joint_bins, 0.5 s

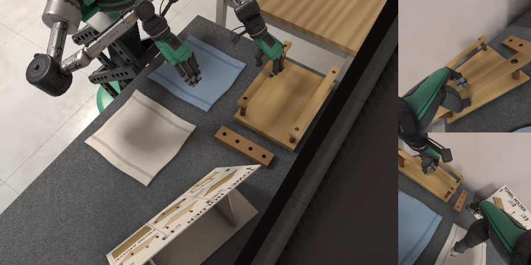R joints 70 63 -44 131 61 -95 56, 456 -198 212, 0 0 -100, 100 0 0, 96, tips 15 -12 123, 21 106 124, 4 106 125, -13 107 122, -28 104 102. L joints 65 10 -45 80 20 -87 42, 641 26 116, 3 -1 -100, -100 0 -3, 24, tips 16 -28 124, 23 -66 125, 7 -67 125, -10 -43 56, -22 -42 51. Torso joints 230. Base. Camera 924 -774 1077, -30 42 -86, 82 57 0

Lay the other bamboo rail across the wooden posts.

128 128 128 128 128 128 128 255 128 128 128 128 128 128 128 128 128 128 128 128 128 128 128 126 128 127 127 127 130 128 23 128 128 128 128 128 128 128 128 128 128 128 128 128 128 128 128 128 128 128
